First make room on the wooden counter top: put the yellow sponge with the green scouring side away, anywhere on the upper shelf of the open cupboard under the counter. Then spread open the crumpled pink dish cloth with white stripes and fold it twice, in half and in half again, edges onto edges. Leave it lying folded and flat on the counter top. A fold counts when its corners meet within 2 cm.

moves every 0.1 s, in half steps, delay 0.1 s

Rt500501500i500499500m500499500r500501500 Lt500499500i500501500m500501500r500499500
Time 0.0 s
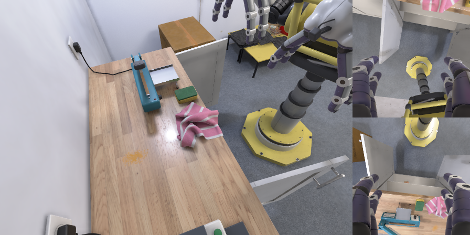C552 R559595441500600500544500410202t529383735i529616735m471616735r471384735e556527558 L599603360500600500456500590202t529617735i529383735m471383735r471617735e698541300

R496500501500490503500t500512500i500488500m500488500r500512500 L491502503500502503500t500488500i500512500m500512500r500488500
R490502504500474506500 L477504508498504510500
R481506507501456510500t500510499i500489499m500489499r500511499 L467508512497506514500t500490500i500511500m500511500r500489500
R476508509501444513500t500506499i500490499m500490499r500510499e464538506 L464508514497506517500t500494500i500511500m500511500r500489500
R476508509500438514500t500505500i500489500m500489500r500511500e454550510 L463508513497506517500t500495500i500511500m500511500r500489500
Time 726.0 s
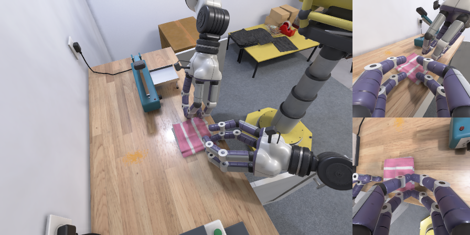C552 R509644364479586453466538586000t529491733i529509734m471509733r471490733e521536515 L522640329414524545549511587030t529528734i529472735m471472735r471528735e701574272

R503502492t500527486m500462478
R502500493
R503500494
R503500494
hold
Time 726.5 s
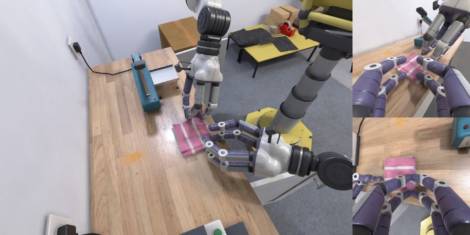C552 R509644362479586453466538586000t529491733i529509734m471509733r471490733e521536514 L522640329414524545549511587030t529528734i529472735m471472735r471528735e701574272

hold
hold
R502498496510502502500e511482473
R503498492518502505500
R505500487525504506500 Lr500501500
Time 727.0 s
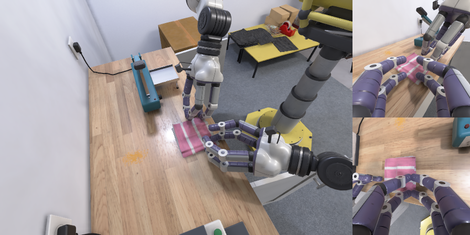C552 R509644362479587455466536587000t529491733i529509734m471509733r471490733e522535511 L522640329414524545549511587030t529528734i529472735m471472735r471528735e701574272

R503502489527506508500
R502502487528506509500
R505502487528506509500
R503504489525504509500 Lr500501500
R502504493521504508500
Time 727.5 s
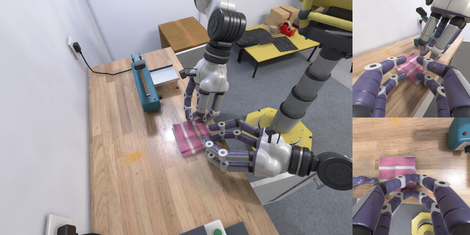C552 R510644360472593476468514594000t529491733i529509734m471509733r471490733e529529491 L522640329414524545549511587030t529528734i529472735m471472735r471528734e701574272

R502504496513504505500
hold
hold
R499506501
hold
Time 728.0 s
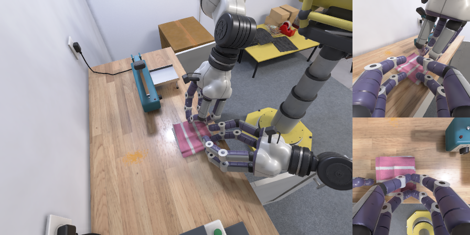C552 R510644359469594486469504595000t529491733i529509734m471509733r471490733e532528482 L522640329414524545549511587030t529528734i529472735m471472735r471528734e701574272

L501502499r500501501
L502502496
hold
L502502496
L502502496
L502502493
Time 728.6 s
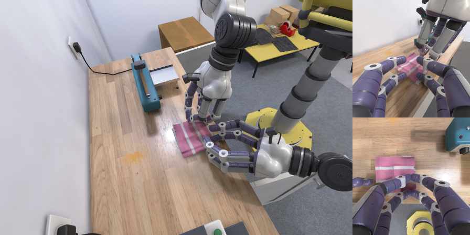C552 R510644359469594486469504595000t529491733i529509734m471509733r471490733e532528483 L522640329414524545549511587030t529528734i529472735m471472735r471529735e701574272

Lr500499500
hold
hold
L500502497r500499499
hold
L500502497
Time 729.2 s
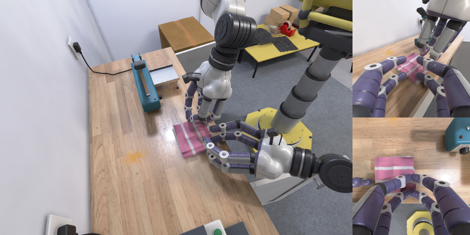C552 R510644359469594486469504595000t529491733i529509734m471509733r471490733e532528483 L523640328414524545549511587030t529528734i529472735m471472735r471528735e702573272

hold
R499504501
R499500501
R500496500
R500494500e506488500
R500490500499500501500
R500486503497498500500
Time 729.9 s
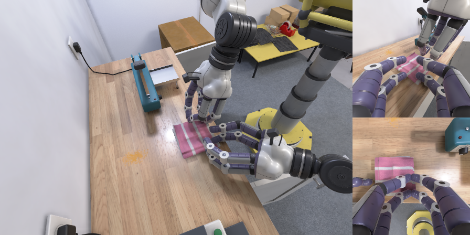C552 R510643359469594486469504595000t529491733i529509734m471509733r471490733e533527483 L523640327414524545549511587030t529528734i529472735m471472735r471528734e702573272

R498482507493498498500
R497480511490498495500 L500502500
R495474518486498494500 Lr500500501
R491470522483498494500t500524488i500464480m500465481r500535481
R492480518487498495500t500518491i500472485m500473486r500528486
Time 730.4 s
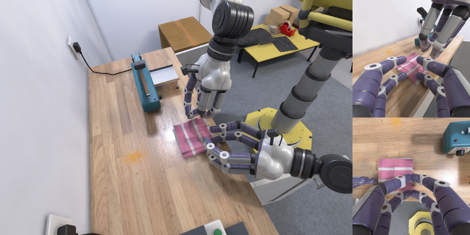C552 R510638361470593479468511594000t529491733i529509734m471509733r471490733e530525491 L523640327414524545549511587030t529528734i529472735m471472735r471528734e702573272

R497494508494498497500t500512493i500480490m500481490r500520490
Rt500506497i500488495m500489495r500511495
Rt500500499i500497499m500498499r500502499
R500500500500500500500t500499499i500500499m500500499r500500499
R501506499492498497500t500497500i500503500m500503500r500498500
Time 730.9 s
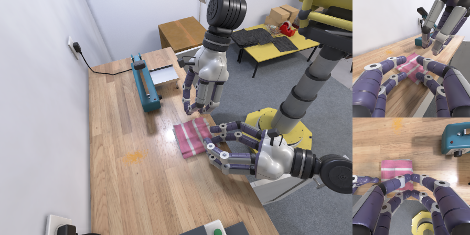C552 R509635363473592473467517593000t529488734i529509734m471510734r471489734e528525499 L523640327414524545549511587030t529528734i529472735m471472735r471528735e702573272

R502514496482498495500t500495500i500507500m500506500r500494500
R501518499478496494500t500494501i500509501m500508501r500493501 Lr500500499
R500516497478494494500i500507501m500506501
R500516497480496494500t500499501i500503501r500498501
R500518500483498494500i500499500m500500501 Lr500501500
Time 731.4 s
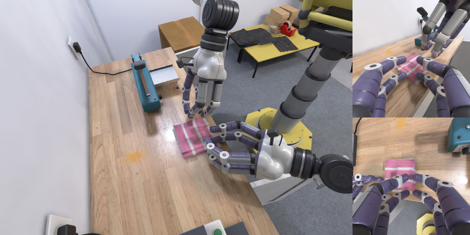C552 R510638361476589460466531589012t529481734i529518734m471518734r471482734e524531508 L523640327414524545549511587030t529528734i529472735m471472735r471527734e702573272

R500516500t500501500m500499500r500501500
R500512500496498498500t500501500
R501510499t500501500i500499500m500498500r500502500e500500500
R500510500t500501500i500499500
R500510500t500501500m500499500
